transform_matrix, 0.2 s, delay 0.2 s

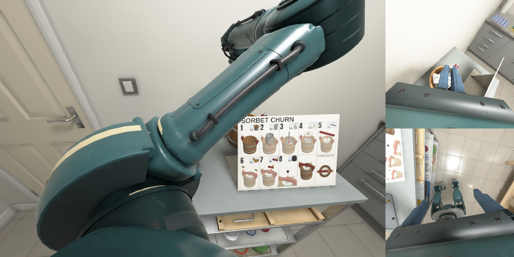R 337 -104 376, 0 0 -100, 0 -100 0, 110. L 582 487 382, 76 10 -64, 14 -99 1, 8. Base. Head 62 35. Camera 71 78 512, 39 73 -57, 88 -47 0
right matrix: 1.000 -0.001 0.000 0.337 -0.001 -1.000 0.002 -0.104 0.000 -0.002 -1.000 0.376; gripper: 0.110
left matrix: 0.633 0.137 0.762 0.582 0.092 -0.991 0.102 0.487 0.769 0.005 -0.639 0.382; gripper: 0.008
base: 0.000 0.000 0.000
head: 1.084 0.602

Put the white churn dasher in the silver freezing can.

left matrix: 0.567 -0.010 0.824 0.607 0.001 -1.000 -0.013 0.480 0.824 0.008 -0.567 0.332; gripper: 0.000
